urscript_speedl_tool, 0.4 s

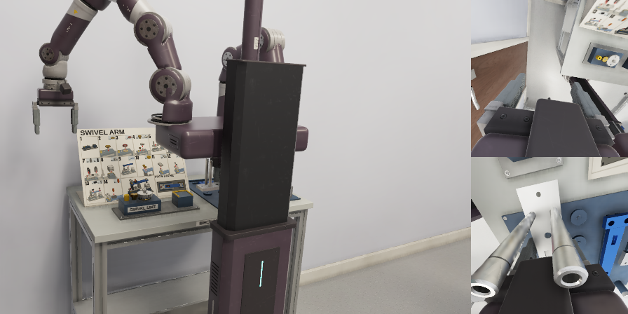R -26 484 1577, 1 100 1, -51 0 86, 56. L -534 239 1228, 0 100 -1, 86 1 51, 94. Base. Camera 551, 2 23 97, 100 -7 0

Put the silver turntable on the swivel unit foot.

speedl(in_tool([0.235, -0.002, -0.057, 0.00, 0.00, 0.00]), a=5) # right
rq_move(135) # right
speedl(in_tool([0.000, -0.001, 0.000, 0.00, 0.00, 0.00]), a=5) # left
rq_move(0) # left
set_base([0.000, 0.000, 0.000])
